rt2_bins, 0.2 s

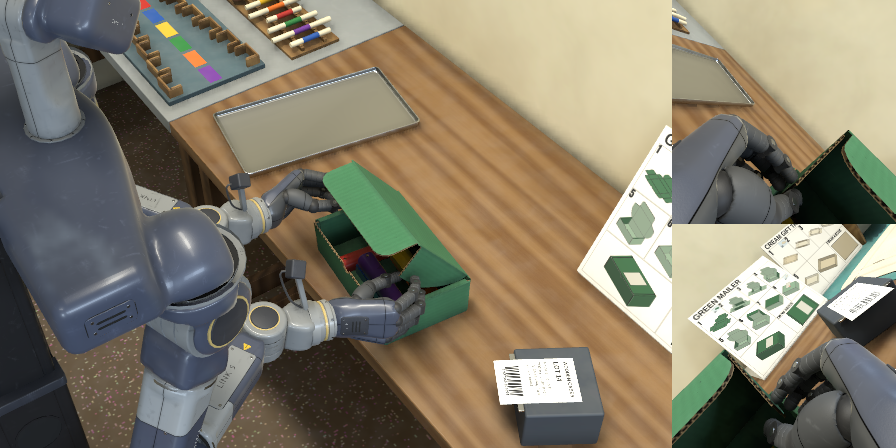R 444 -117 109, 89 40 -21, 41 -91 5, 15, tips 16 32 124, 21 61 125, 4 63 125, -12 62 122, -27 64 109. L 470 90 109, 78 -60 -21, -62 -79 -4, 5, tips 16 -38 124, 21 -57 124, 4 -59 126, -12 -57 122, -27 -57 109. Base. Camera -173 -942 1259, 37 61 -70, 84 -54 -3

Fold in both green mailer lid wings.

0 128 128 128 128 128 128 182 128 125 128 127 134 128 128 131 128 128 131 128 127 132 127 128 129 128 128 128 128 246 128 128 128 128 128 128 128 128 128 128 128 128 128 128 128 128 128 128
